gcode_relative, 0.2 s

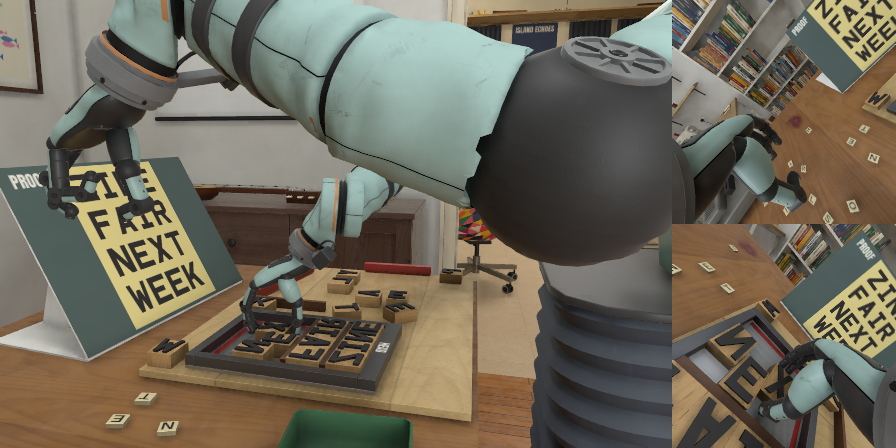R 548 72 39, 0 0 -100, 100 1 0, 51, tips 13 8 104, 18 71 105, 4 71 105. L 571 373 241, 0 0 -100, -100 0 0, 27, tips 13 -12 90, 13 -67 92, 5 -37 62. Base. Camera 261 720 313, 28 -94 -17, -96 -29 0

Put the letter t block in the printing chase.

T1 G91 G1 X0.6 Y-0.7 Z13.8 A0.0 B0.0 C0.2 S54.6
T1 M100 (thumb) 0.0 -2.0 0.0
T1 M100 (index) 0.0 2.3 0.0
T1 M100 (middle) 0.0 2.3 0.0
T2 G91 G1 X0.0 Y0.0 Z0.0 A0.0 B0.0 C0.0 S27.9
